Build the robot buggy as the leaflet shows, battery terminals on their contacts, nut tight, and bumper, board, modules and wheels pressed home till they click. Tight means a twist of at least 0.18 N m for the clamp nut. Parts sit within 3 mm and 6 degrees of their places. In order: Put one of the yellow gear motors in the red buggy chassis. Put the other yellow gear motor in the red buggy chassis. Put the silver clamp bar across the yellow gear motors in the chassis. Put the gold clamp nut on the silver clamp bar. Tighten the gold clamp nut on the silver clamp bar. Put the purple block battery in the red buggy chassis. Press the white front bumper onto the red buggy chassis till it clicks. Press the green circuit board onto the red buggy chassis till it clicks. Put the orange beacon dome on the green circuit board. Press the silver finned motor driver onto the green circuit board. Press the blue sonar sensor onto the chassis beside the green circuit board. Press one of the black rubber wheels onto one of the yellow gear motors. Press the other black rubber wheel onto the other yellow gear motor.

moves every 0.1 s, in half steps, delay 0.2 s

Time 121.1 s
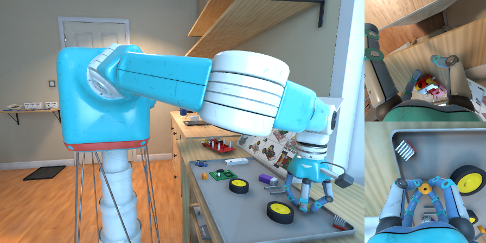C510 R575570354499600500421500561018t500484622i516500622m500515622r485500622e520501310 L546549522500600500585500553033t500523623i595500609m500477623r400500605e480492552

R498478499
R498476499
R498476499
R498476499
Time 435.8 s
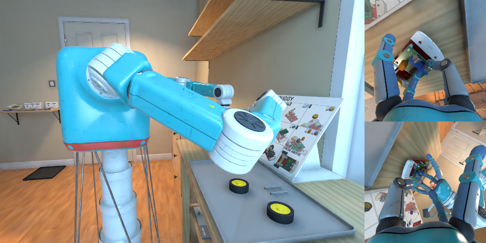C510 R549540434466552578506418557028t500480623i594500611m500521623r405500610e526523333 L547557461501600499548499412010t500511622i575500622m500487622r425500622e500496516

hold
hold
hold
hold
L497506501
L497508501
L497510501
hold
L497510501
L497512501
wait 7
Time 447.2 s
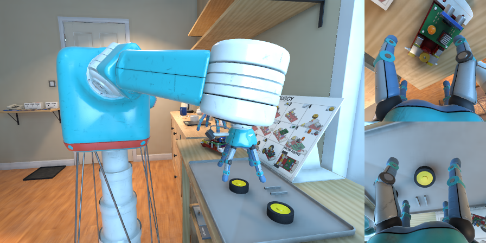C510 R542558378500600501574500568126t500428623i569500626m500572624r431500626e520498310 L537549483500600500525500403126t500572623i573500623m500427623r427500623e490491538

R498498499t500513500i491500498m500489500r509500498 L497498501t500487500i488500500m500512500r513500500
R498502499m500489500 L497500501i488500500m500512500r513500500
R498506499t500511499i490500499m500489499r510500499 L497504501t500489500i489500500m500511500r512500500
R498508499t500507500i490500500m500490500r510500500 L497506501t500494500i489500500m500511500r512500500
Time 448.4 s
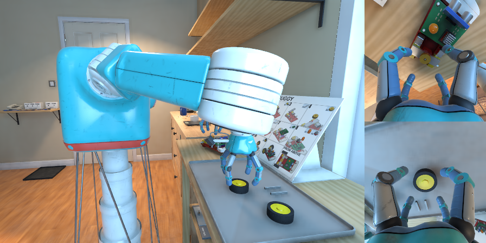C510 R542563378500600501574500568080t500452623i546500623m500545623r454500623e519501310 L537552484499600500526500403074t500548623i539500623m500461623r462500623e490493539

Rt500503500i496500500m500496500r504500500 Lt500488500i494500500m500506500r505500500
Rt500503500i503500500m500503500r497500500 Lt500488500i496500500m500504500r504500500
Lt500496500i497500499m500503499r502500500
Rm500503500 Lt500494498i487500496m500512496r512500496
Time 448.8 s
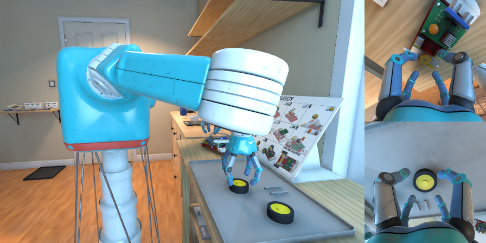C510 R542563378500600501574500568072t500455623i540500623m500540623r460500623e519501310 L537553484499600500526500403050t500535623i528500623m500472623r470500623e490493539

Lt500498500i499500500m500501500r501500500
R498498499 Lt500495499i495500499m500505499r505500499
R498500499 L498500499t500501501i505500502m500495502r496500502
R498504499 L498504499t500499500i500500499m500501500r501500500
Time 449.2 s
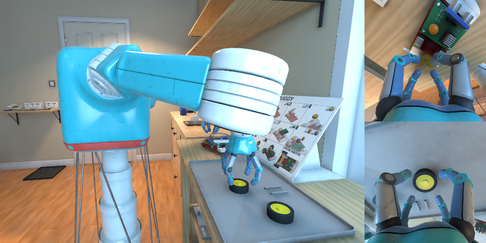C510 R542563378500600501574500568072t500457623i542500623m500543623r458500623e519501310 L537553484499600500526500403038t500529622i522500622m500478622r477500622e490493539

R498506499 L498508499t500499501i504500501m500496501r497500501
R498508499 L497510501
R498510499 L497514501
R500512500 L497514501
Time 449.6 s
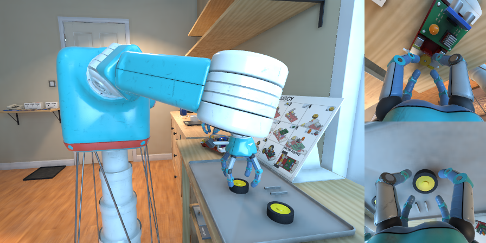C510 R542565378500600501574500568073t500457623i543500623m500543623r457500623e519502310 L537555484500600500526500403038t500528623i524500622m500476623r476500623e490494539

R500510500 L497514501
R498506499 L498510499
R497502501 L498506499
R497502501 L498502499
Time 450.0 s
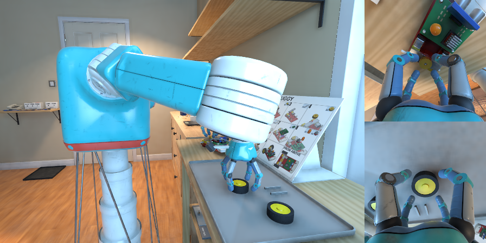C510 R542568378500600501574500568073t500457623i543500623m500543623r457500623e519503310 L537558485499600500526500403040t500527623i526500623m500474623r474500623e490496539

hold
hold
hold
hold
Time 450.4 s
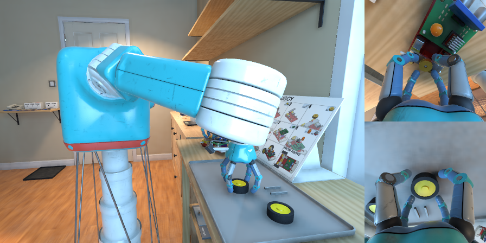C510 R542569378500600501574500568073t500457623i543500623m500543623r457500623e519504310 L537559484499600500526500403040t500527623i526500623m500474623r474500623e490496539

hold
Rt500505500i495500500m500495500r505500500 Lt500494500i495500500m500505500r505500500
hold
Rt500505500i495500500m500495500r505500500 Lt500494500i495500500r505500500
Rt500505500i495500500m500495500r505500500 Lt500494500i495500500m500505500r505500500
Rt500505500i495500500m500495500r505500500 Lt500494500i495500500m500505500r505500500
Rt500505500i495500500m500495500r505500500 Lt500499499i495500500m500505500r505500500
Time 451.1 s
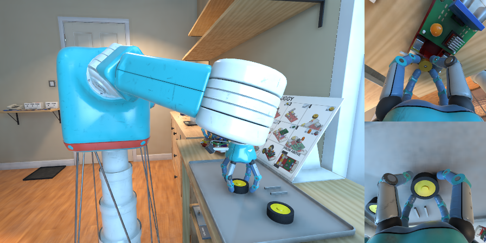C510 R542569378500600501574500568062t500462623i538500623m500538623r462500623e519504310 L537559484499600500526500403028t500520624i521500623m500479623r479500623e490496539

Rt500505500i495500500m500495500r505500500 Li495500500m500505500r505500500
Rt500505500i495500500m500495500r505500500 Li500500499m500501500r505500500
Rt500501500i499500500m500499500r501500500 Lt500494498i493500497m500506497r506500497
Rt500506498i491500498m500491498r509500498 Lt500488496i486500493m500513493r513500493
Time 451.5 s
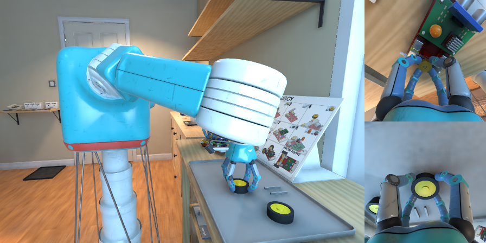C510 R542569378500600501574500568053t500467624i533500623m500534624r467500623e519504310 L537559484499600500526500403024t500519623i519500624m500482624r483500624e490496539

Rt500511496i484500495m500483494r516500495 Lt500488496i484500493m500515493r514500492
Rt500515495i479500492m500478492r521500492 Li485500493m500514493
Rr520500493 Lt500489495i484500492m500515492r515500492
Ri480500493m500480493 Lt500488494i482500491m500517491r517500491
Lt500486493i480500489m500519490r518500490
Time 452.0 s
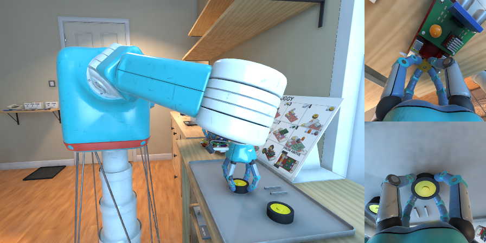C510 R542569378500600501574500568050t500468623i532500623m500532623r468500623e519504310 L537559484500600500526500403021t500517623i518500623m500483623r484500623e490496539

hold
hold
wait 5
Rt500517494i476500491m500476491r524500491 L498494499t500483491i476499486m500523487r522499487
Rt500525488i465500482m500465482r535500482 Lt500476484i467499476m500532477r532499477
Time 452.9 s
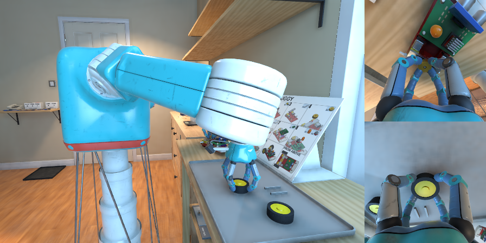C510 R542569378500600501574500568050t500468623i532500623m500532623r468500623e519504310 L537559484499600500526500403020t500516623i517500623m500483623r484500623e490496539

Rt500527487i463500480m500462480r537500480 Lt500474482i464499473m500535474r534499474
Rt500527487m500462479r537500479 Lt500476484i467499476m500532477r531499477
Ri463500479 Lt500481489i473499483m500526484r525499484
Li473499483r525499484
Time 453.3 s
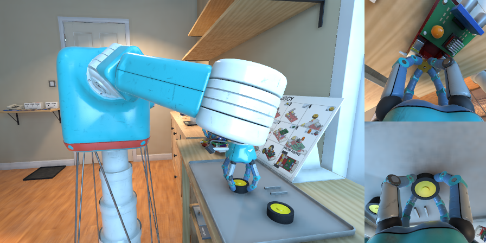C510 R542569378500600501574500568049t500469622i531500622m500532623r469500622e519504310 L537559484499600500526500403019t500516622i517500623m500484622r485500623e490496539

Li473499483r525499484
Li473499483r525499484
Li473499483r525499484
Lt500481488i473499483r525499484
Li473498483r525498484
R498492499 L498492499i473498483r525498484
R498486499 L498488499i473498483m499526483r525498484
R498482499 L500484500i473498483m499526484r525498484
R498480499 L500482500i473498483m499526484r525498484
R498478499 L498478499t500479487i472498481m499527482r526498483
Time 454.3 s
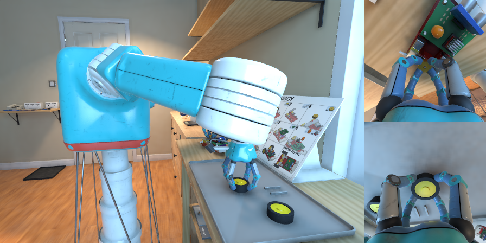C510 R542567378500600501574499568049t500469622i531500622m500532623r469500622e519503310 L537558484499600500526500403019t500516622i517500623m500484622r484500623e490495539

R498476499 L499476497t500477485i469498478m499530479r529498480
R498476499 L499476497t500474482i466498474m499533476r532498476
R498480499 L498480499t500473481i465498472m499534474r533498474
R497486501 L497486501i465498472m499534474r533498474
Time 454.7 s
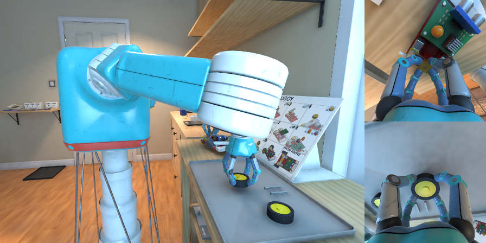C510 R542563378500600501574500568049t500469622i531500622m500532623r469500622e519501310 L537555484499600500526500403019t500516622i517500623m500484622r485500623e490494538

R497490501 L497490501i465498472m499534474r533498474
Li465498473m499534475r533498475
Li465498473m499534475r533498475
R498496499 Li465498472m499534475r533498475
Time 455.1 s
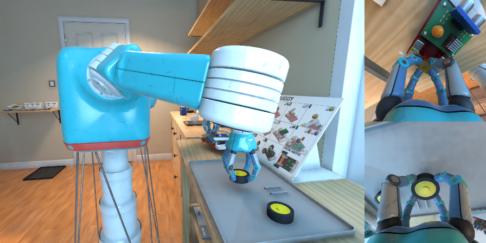C510 R542561378500600501574499568049t500469622i531500622m500532623r469500622e519500310 L537553484499600500526500403019t500516622i517500623m500484622r485500622e490493539

Li465498472m499534475r533498475
Li465498472m499534475r533498475
Li465498472m499533475r533498475
Li465498472m499533475r533498475
Li465498472m499533475r533498475
L498492499i465498472m499533475r533498475
R496492503504500500500 L499490497498498499500i465498472m499533475r533498475
R496488509509500500500 L499486497498494499500t500473480i465498472m499533475r533497475
R497484516513500500500 L500484496499490497500i465498472m499533475r533497475
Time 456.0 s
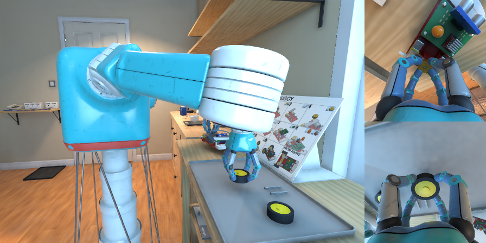C510 R542561379500600502574499568049t500469622i531500622m500532623r469500622e519500309 L537553484499600500526500404019t500516622i517500623m500484622r485500622e490493539

R497482521516500499500 L501482494499488497500i465498472m499533475r533497475
R493480523521500499500 L501480494498486499500i465497473m499533476r533497476
R493478528525500499500 L501478494498484499500i465497473m499533476r532497476
R493476528525500499500 L501476494499484497500i465497472m499533475r532497475
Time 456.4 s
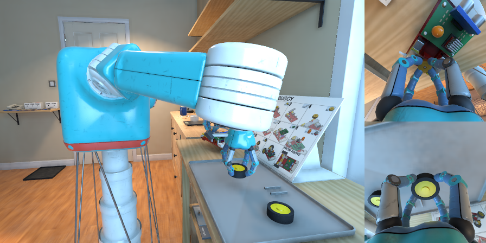C510 R541558383501599514574490567049t500469622i531500622m500532623r469500622e518499307 L537550483500600499535499406019t500516622i517500623m500484622r485500622e490492538

R493474528522500500500 L499476493499484497500i465497472m499533475r533497475
R495474529524500501500 L499476493498482499500i465497472m499533475r532497475
R495476529525500499500 L501478494498482499500i465497473m499533476r532497476
R495478529525500499500 L501476494499484497500i465497472m499533475r532497475
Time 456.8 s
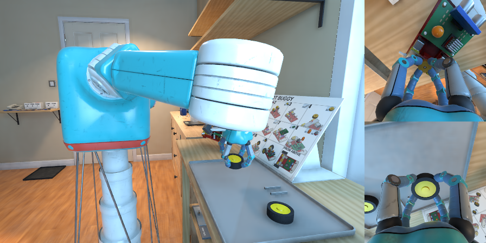C510 R540553390501595532574478564049t500469622i531500622m500532623r469500622e515499305 L538546482501600499547498412019t500516622i517500623m500484622r485500622e491490538

R493478528525500499500 L501476494499484497500i465497472m499533475r532497476
R495478529523500498500 L501478494499484497500i465497472m499533475r532497476
R493480528523500498500 L499478493498484499500i465497472m499533475r532497476
R492482530525500499500 L499478493498484499500i465497472m499533475r532497476
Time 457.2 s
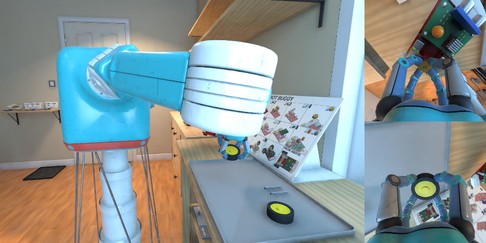C510 R540549397502587549573465558049t500469622i531500622m500532623r469500622e513500303 L538543481503600499558497418019t500516622i517500623m500484622r485500622e491488537

R493488528524500501500 L499480493499484497500i465497472m499533475r532497476
R495488529524500501500 L499482493499484497500i465497472m499533475r532497476
R495488529525500499500 L501484494499484497500i465497472m499533475r532497476
R494490530525500499500 L501486494499482497500i465497472m499533475r532497476
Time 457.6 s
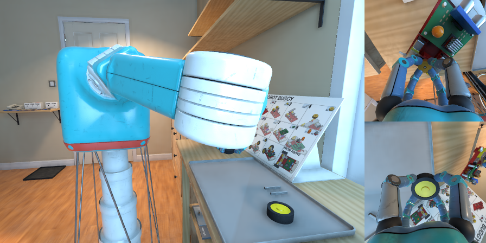C510 R539546404503577564573455551049t500469622i531500622m500532623r469500622e511503303 L538540479504600498567496426019t500516622i517500623m500484622r485500622e492486537

R494490530523500498500 L500486491498482499500i465497472m499534475r532497476
R494490530523500498500 L500484491498484499500i465497472m499534475r532497476
R494490530525500499500e494522504 L501484494499484497500i465497472m499533476r532497476
R493488528525500499500 L501484494499484497500i465497472m499533476r532497476
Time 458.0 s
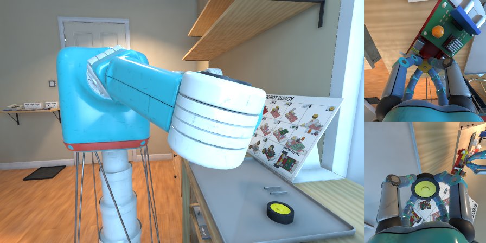C510 R538544411504564577573445542049t500469622i531500622m500532623r469500622e510509303 L539538478504600498576496436019t500516622i517500623m500484622r485500622e492485536

R493488528525502499500 L500486491499484497500i465497472m498533476r532497476
R494490530525502499500 L500486491499484497500i465497472m498534475r532497476
R494490530525500499500 L501486494499484497500i465497472m498534475r532497476
R494492530522500500500 L500486496499482497500i465497472m498533476r532497476
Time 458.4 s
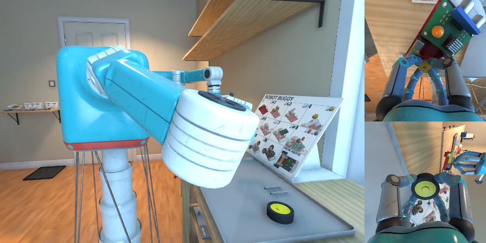C510 R537542418505548588572438530049t500469622i531500622m500532623r469500622e508515304 L539536476506600498584494446019t500516622i517500623m500484622r485500622e493484534

R494494530522500500500 L501486494499482497500i465497472m498533476r532497476
R494492530525500499500 L501484494499484497500i465497472m498533476r532497476
R493492528525500499500 L501484494499484497500i465497473m498533476r532496477
R495492529523500498500 L499484493498484499500i465497473m498533476r532496477
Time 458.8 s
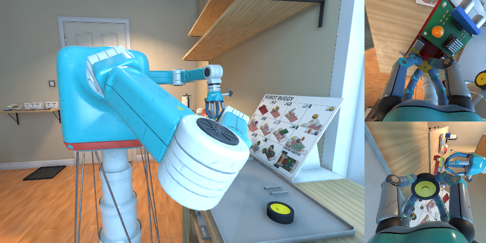C510 R536541425505531595572433518049t500469622i531500622m500532623r469500622e506525308 L540534475507600499590493457019t500516622i517500623m500484622r485500622e493483534

R495492529523500498500 L499486493498484499500i465497473m498533476r532496477
R494492530525500499500 L501486494499482497500i465497472m498533476r532496476
R495492529525500499500 L501486494499484497500i465497472m498533475r532496476
R492494525521500499500 L499486493499486497500i465497472m498533476r532496476
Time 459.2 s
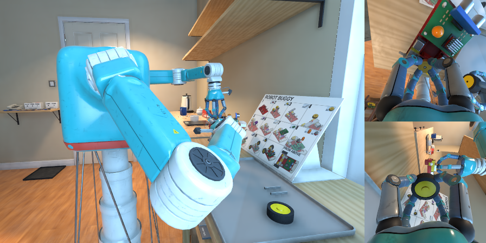C510 R536540432505513599571430506049t500469622i531500622m500532623r469500622e502537314 L540532474508600499595492469019t500516622i517500623m500484622r485500622e494482533

R492494521516500499500 L498488495499488497500i465497472m498533476r532496476
R495494515512500499500 L500490496499492497500i465497472m498533476r532496476
R497496510509500500500 L499492497501494498500t500473479i465496472m498533476r532496476
R497496505 Li465496472m498533476r532496476
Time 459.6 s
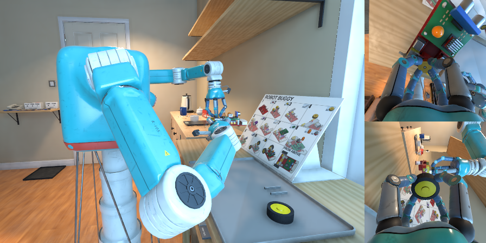C510 R535539437505500600570429497049t500469622i531500622m500532623r469500622e496547321 L541530472509600499597491478019t500516622i517500623m500484622r485500622e494481532

Li465496472m498533476r532496476
Li465496472m498533477r532496477
Li465496472m498533477r532496477
Li465496472m498533477r532496477
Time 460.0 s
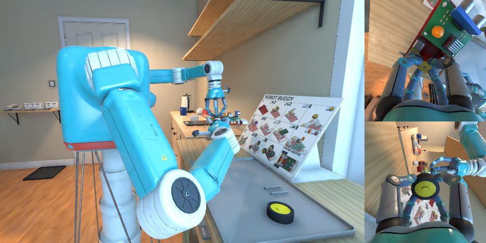C510 R535539438505498600570429495049t500469622i531500622m500532623r469500622e495548323 L541530472509600499597491479018t500516622i517500622m500484622r485500622e494481532

Li465496472m498534475r532496477
Li465496472m498534475r532496477
Li465496472m498534475r532496476
Ri463501480r537501480 Li465496472m498534476r532496477
Li465496472m498533476r532496477
Li465496472m498534476r532496477
R497496505 Li465496472m498534476r532496477
R499496511 Li465496472m498534476r532496477
R500496518 Li465496472m498534476r532496477
R500496522 Li465496472m498534475r532496477
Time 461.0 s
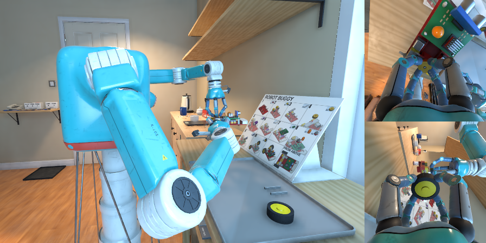C510 R535539439505498600570429495049t500469622i531500622m500532623r469500622e496548323 L541530472509600499597491479018t500515622i517500622m500484622r485500622e494481532

R498498526i463501480r537501480 Li465496472m498534475r532496477
R499498529i463501480r537501480 Lt500473480i465496472m498534475r532495477
R499496529i463501480r537501480 Li465496472m498534476r532495477
R499494529i463501480r537501480 Li465496472m498534476r532495477
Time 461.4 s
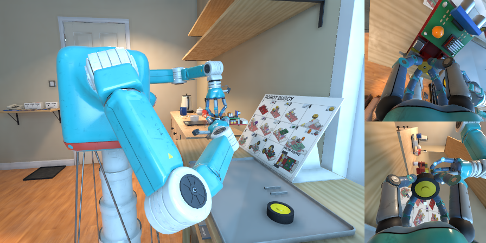C510 R535539444505498600570429495049t500469622i531500622m500532623r469500622e500548328 L541530472509600499597491479018t500515622i517500622m500484622r485500622e494481532

R499494524i463501480r537501480e524492514 Li465496472m498534476r532495477
R499496520i463501480r537501480 Li465496472m498534475r532495477
R498496513i463501480r537501480 Li465496472m498534475r532495477
R497496510i463501480r537501480 Li465496472m498534476r532495477
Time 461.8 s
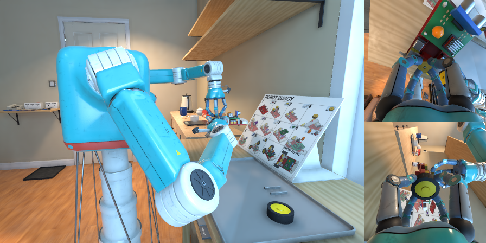C510 R536539450505498600570429495049t500469622i531500622m500532623r469500622e504548331 L541530472509600499597491479018t500515622i517500622m500484622r485500622e494481532

Ri463501480r537501480 Li465496472m498534476r532495477
Ri463501480r537501480 Li465495472m498534476r532495477
Ri463501480r537501480 Li465495472m498534475r532495477
Ri463501480r537501480 Li465495472m498534475r532495477
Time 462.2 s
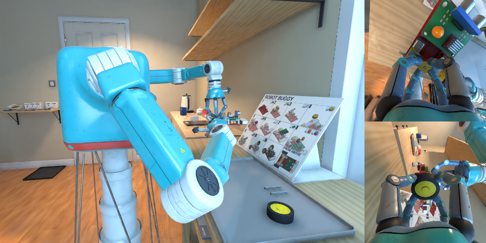C510 R536539451505498600570429495049t500469622i531500622m500532623r469500622e505548332 L541530472509600499597491479018t500515622i517500622m500484622r485500622e494481532

Ri463501480r537501480 Li465495472m498534476r532495477
Ri463502480r537502480 Li465495472m498534476r532495477
Ri463502480r537502480 Li465495472m498534476r532495477
Ri463502480r537502480 Li465495472m498534475r532495477
Ri463502480r537502480 Li465495472m498534475r532495477
Ri463502480r537502480 Li465495472m498534476r532495477
Ri463502480r537502480 Li465495472m498534476r532495477
R497496501i463502480r537502480 Li465495472m498534476r532495477
R498496504i463502480r537502480 Li465495472m498534475r532495477
R497496505i463502480r537502480 Li465495472m498534475r532495477
R497496505i463502480r537502480 Li465495472m498534476r532495477
R497496505i463502480r537502480 Li465495472m498534476r532494477
